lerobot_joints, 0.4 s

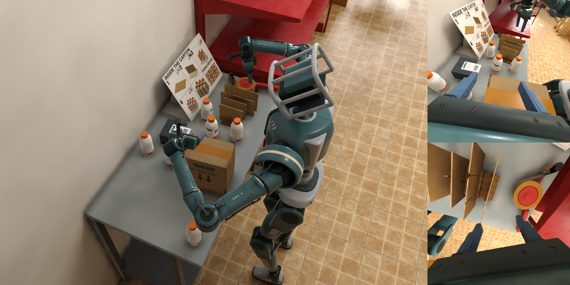R joints 54 75 -46 104 84 -109 -6, 383 -434 1066, -13 -6 -99, 51 -86 -1, 72. L joints 76 60 -69 107 -55 59 -48, 455 121 1169, 7 -83 -55, -100 -8 0, 88. Torso joints 485. Base. Camera -63 1059 2432, 25 -57 -78, -92 -39 -1
{"right_j1.pos": 54.2, "right_j2.pos": 75.2, "right_j3.pos": -45.8, "right_j4.pos": 103.6, "right_j5.pos": 83.6, "right_j6.pos": -109.3, "right_j7.pos": -6.2, "right_grip.pos": 65, "left_j1.pos": 76.5, "left_j2.pos": 60.0, "left_j3.pos": -68.5, "left_j4.pos": 106.5, "left_j5.pos": -54.6, "left_j6.pos": 58.9, "left_j7.pos": -48.1, "left_grip.pos": 80, "t1.pos": 484.9, "forward.pos": 0.0, "left.pos": 0.0, "turn_left.pos": 0.0}

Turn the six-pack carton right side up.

{"right_j1.pos": 57.0, "right_j2.pos": 69.4, "right_j3.pos": -43.7, "right_j4.pos": 112.5, "right_j5.pos": 85.3, "right_j6.pos": -108.7, "right_j7.pos": -5.3, "right_grip.pos": 71, "left_j1.pos": 76.5, "left_j2.pos": 60.0, "left_j3.pos": -68.5, "left_j4.pos": 106.6, "left_j5.pos": -54.6, "left_j6.pos": 58.9, "left_j7.pos": -48.1, "left_grip.pos": 80, "t1.pos": 484.8, "forward.pos": 0.0, "left.pos": 0.0, "turn_left.pos": 0.0}
